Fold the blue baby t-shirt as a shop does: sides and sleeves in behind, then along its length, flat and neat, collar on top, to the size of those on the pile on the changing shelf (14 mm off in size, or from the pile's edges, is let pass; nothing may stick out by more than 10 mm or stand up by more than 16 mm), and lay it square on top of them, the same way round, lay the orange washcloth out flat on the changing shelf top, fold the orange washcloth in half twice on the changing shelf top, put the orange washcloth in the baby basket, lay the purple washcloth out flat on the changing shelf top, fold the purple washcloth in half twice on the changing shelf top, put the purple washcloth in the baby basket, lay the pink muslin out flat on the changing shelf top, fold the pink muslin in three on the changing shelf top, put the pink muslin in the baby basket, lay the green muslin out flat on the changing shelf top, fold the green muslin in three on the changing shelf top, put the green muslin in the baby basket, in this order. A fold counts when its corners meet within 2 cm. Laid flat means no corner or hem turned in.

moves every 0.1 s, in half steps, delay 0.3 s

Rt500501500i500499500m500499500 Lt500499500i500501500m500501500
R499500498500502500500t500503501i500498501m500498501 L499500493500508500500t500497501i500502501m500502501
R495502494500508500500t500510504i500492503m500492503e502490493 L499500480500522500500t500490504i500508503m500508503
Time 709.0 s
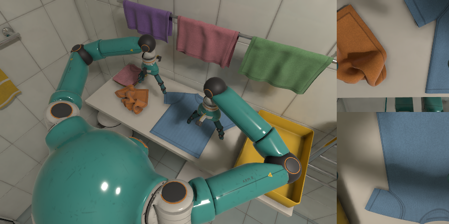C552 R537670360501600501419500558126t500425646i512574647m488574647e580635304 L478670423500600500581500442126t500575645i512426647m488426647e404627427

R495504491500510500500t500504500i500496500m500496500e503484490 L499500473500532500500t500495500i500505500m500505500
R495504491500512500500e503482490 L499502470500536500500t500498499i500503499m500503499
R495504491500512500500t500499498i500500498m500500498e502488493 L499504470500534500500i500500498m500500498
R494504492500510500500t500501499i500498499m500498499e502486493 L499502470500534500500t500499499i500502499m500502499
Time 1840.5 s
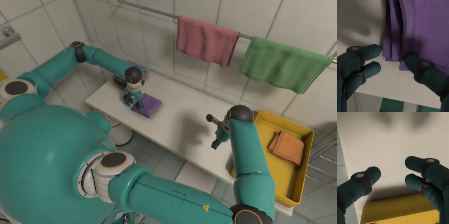C552 R548670346495597524555483582028t500477646i512522647m488522647e535602260 L452693410482598511583521448028t500523646i512478647m488478647e395631439

L493502508
L492502509
L492500509
L492500509
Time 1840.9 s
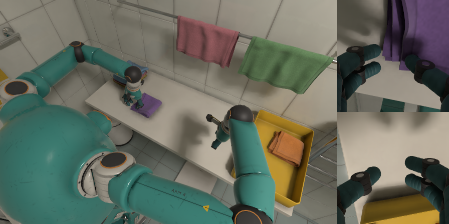C552 R548670346495597524555483582028t500477646i512522647m488522647e535602260 L451693411482598511583520448028t500523646i512478647m488478647e394630439

L492500509
L495500507
L498500504
hold
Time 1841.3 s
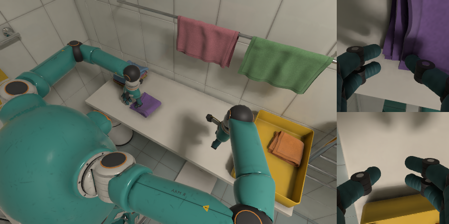C552 R548670346495597524555483582028t500477646i512522647m488522647e535602260 L449693413483598510583520448028t500523646i512478647m488478647e392630440

hold
L500492500499500498500
L500482500498500497500t500501499
L500480500498500494500
L500482500498500494500
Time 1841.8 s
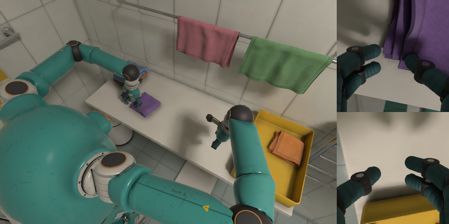C552 R548670346495597524555483582028t500477646i512522647m488522647e535602260 L449693414483598510583520448028t500523646i512478647m488478647e391630440

L502482499496500495500t500500501
L503484498496500495500
L509488495495502491500
L517490492492506486500
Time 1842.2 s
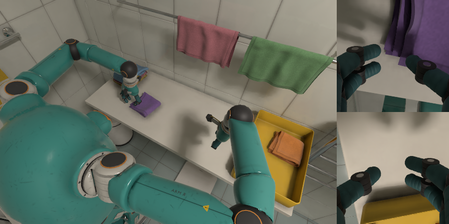C552 R548670346495597524555483582028t500477646i512522647m488522647e535602260 L449689414486599509583516447029t500524645i512478647m488478647e388628441

L529490482490508485500
L540490476490506485500
L549492471489506483500
L552494469489508483500
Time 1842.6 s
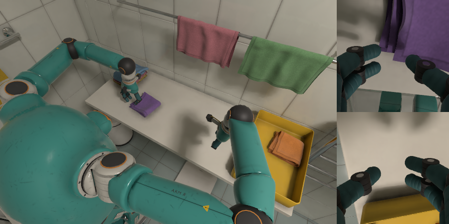C552 R548670346495597524555483582028t500477646i512522647m488522647e535602260 L451686412493600505583509445029t500524646i512478647m488478647e387628441

L550496470490508485500
L544496472490506485500
L540504473492506483500
L536510474493508485500
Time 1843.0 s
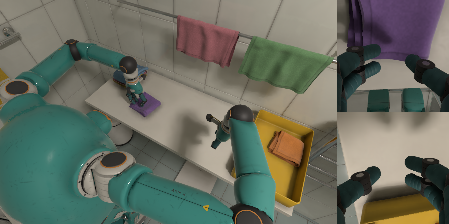C552 R548670346495597524555483582028t500477646i512522647m488522647e535602260 L462684405506600496580493440028t500524646i512478647m488478647e392630440

L528516478494508487500
L522518483496508488500
L511520491497506492500
L503518498
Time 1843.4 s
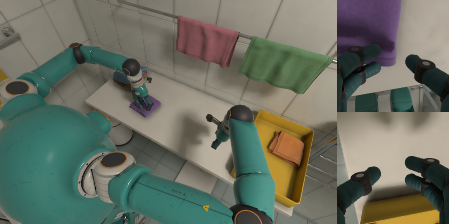C552 R548670346495597524555483582028t500477646i512522647m488522647e535602260 L471685399516598490575481437028t500524646i512478647m488478647e394634439

L500518500
L500516500
L500514500
L500510500
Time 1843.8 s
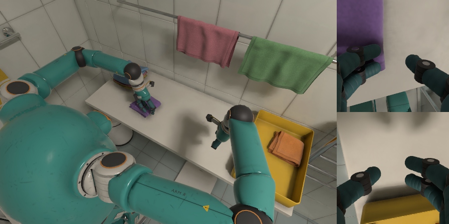C552 R548670346495597524555483582028t500477646i512522647m488522647e535602260 L473689398520597487572477435028t500524646i512478647m488478647e394637438

hold
Li500499500
L498500501
L497500502
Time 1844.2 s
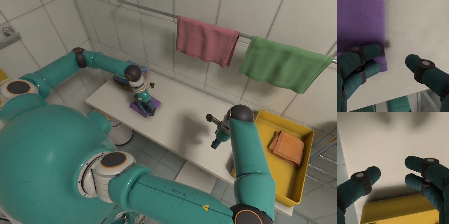C552 R548670346495597524555483582028t500477646i512522647m488522647e535602260 L473692398520597487572476435028t500524646i512479647m488478647e394639438

L494500505i500499500
L494502505
L494502505
L493500508m500499499
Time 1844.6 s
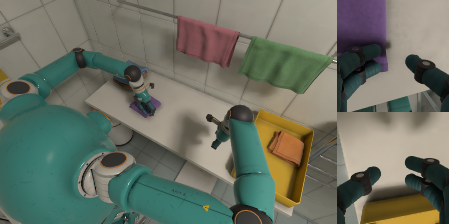C552 R548670346495597524555483582028t500477646i512522647m488522647e535602260 L472692398520597487572477435028t500524646i512479647m488479647e393639438

L492500509i500498500
L491500507m500498500
L491500507
L491500507
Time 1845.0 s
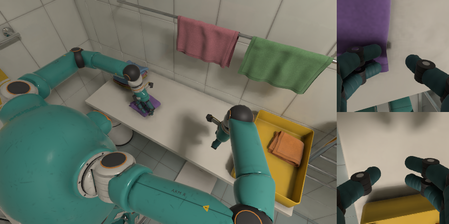C552 R548670346495597524555483582028t500477646i512522647m488522647e535602260 L471692399520597487572477435028t500524646i512479646m488479646e391639439

L494500505
Li500499501
hold
L500502500
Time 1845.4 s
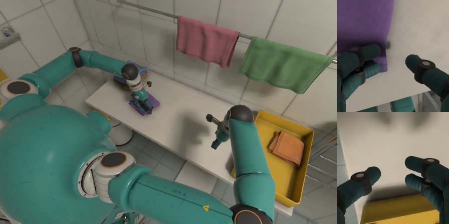C552 R548670346495597524555483582028t500477646i512522647m488522647e535602260 L469692401520597487572476435029t500524646i512478646m488478646e389638440

hold
Lm500499501
L500500500
L500492500
L502482499
L502476499i500498500
L502476499i500499500
L500482500
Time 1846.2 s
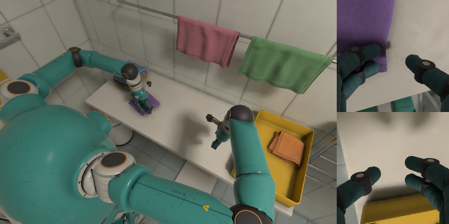C552 R548670346495597524555483582028t500477646i512522647m488522647e535602260 L469691401520597487572477435029t500524646i512478647m488477647e389637440

L498488501500502500500t500502500i500499500m500499500
L498492504501504502500t500509500i500492500m500492500
L497496505504504505500t500502500i500499500m500499500
L493498508505506506500t500507499i500493499m500492499
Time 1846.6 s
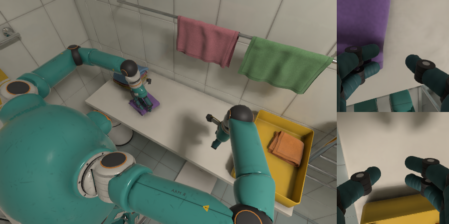C552 R548670346495597524555483582028t500477646i512522647m488522647e535602260 L469686401520597487572476435030t500524646i512476647m488477647e389635440

L490498513505506506500t500501499i500499499m500498499
L483498521505506506500t500509500i500490500m500490500
L480498526504506505500t500502500i500497500m500497500
L475500530504506505500t500510500i500490500m500491500
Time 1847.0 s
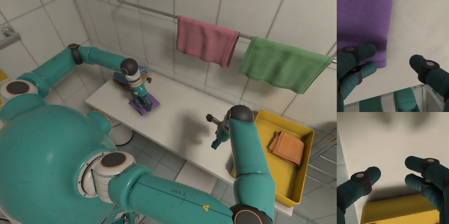C552 R548670346495597524555483582028t500477646i512522647m488522647e535602260 L468685402517598489570481431042t500530646i512471647m488471647e390633440

L474500531505506506500t500502500i500498500m500498500
L471500534505508506500t500510500i500491500m500491500
L472498535505508506500t500516500i500485500m500484500
L479500525504504505500t500520500i500477500m500477500
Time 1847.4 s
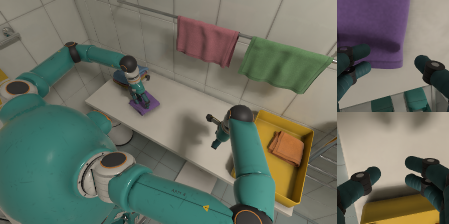C552 R548670346495597524555483582028t500477646i512522647m488522647e535602260 L464685407513599491568485428053t500535645i512465647m488465647e387632441

L490500510t500518500i500479500m500479500
Lt500513500
Lt500509499
L502500499
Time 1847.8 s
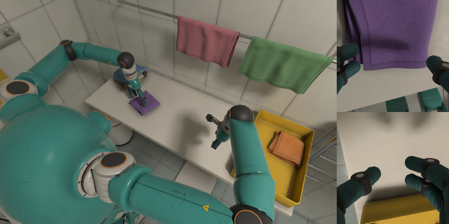C552 R548670346495597524555483582028t500477646i512522647m488522647e535602260 L459685414509599494565490425086t500552646i512449647m488449647e382630442

Lt500502500
Lt500499500
L503500500t500499500
hold
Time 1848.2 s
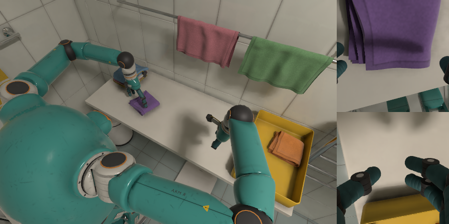C552 R548670346495597524555483582028t500477646i512522647m488522647e535602260 L458685414508599494565490425112t500565645i512436647m488436647e382630442

hold
hold
L496502508500502500500t500495500i500504499m500505499
L494504518t500491500i500508499m500510499
